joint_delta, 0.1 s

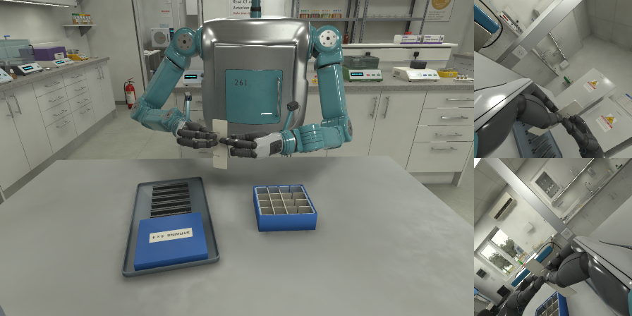R joints 14 38 -35 120 -15 -17 139, 488 -81 182, 35 94 0, 94 -35 1, 0, tips 14 39 124, 21 52 126, 5 53 126. L joints 26 12 -28 95 85 -37 35, 497 -47 180, -17 -98 3, -98 17 6, 0, tips 15 -40 124, 17 -53 126, 6 -44 71. Torso joints 337. Base. Camera 1146 47 438, -90 -9 -42, -10 99 0

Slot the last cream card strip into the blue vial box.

R497502502502500501500501t500499500i500500500 Lt500494498i501506498m500500497 B500500500
